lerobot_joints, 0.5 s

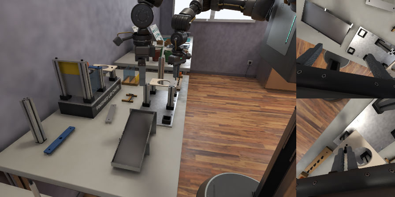R joints 101 26 -122 103 -62 4 -166, 512 -219 943, 0 0 -100, 48 88 0, 9. L joints 112 15 -118 84 -70 23 -4, 586 165 1067, 0 0 -100, 30 -95 0, 110. Torso joints 801. Base. Camera 385 748 1301, 26 -84 -47, -95 -30 1
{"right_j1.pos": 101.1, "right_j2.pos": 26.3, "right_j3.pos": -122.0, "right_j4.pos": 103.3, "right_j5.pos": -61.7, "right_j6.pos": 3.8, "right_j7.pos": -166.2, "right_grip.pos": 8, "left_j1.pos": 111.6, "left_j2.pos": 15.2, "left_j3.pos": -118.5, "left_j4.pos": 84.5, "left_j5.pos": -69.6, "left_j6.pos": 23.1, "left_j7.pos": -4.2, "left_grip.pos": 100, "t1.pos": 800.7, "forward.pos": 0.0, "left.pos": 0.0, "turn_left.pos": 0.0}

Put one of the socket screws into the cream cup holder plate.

{"right_j1.pos": 100.2, "right_j2.pos": 26.0, "right_j3.pos": -122.3, "right_j4.pos": 102.0, "right_j5.pos": -60.9, "right_j6.pos": 3.5, "right_j7.pos": -167.9, "right_grip.pos": 0, "left_j1.pos": 111.6, "left_j2.pos": 15.1, "left_j3.pos": -118.5, "left_j4.pos": 84.4, "left_j5.pos": -69.6, "left_j6.pos": 23.1, "left_j7.pos": -4.2, "left_grip.pos": 100, "t1.pos": 800.7, "forward.pos": 0.0, "left.pos": 0.0, "turn_left.pos": 0.0}
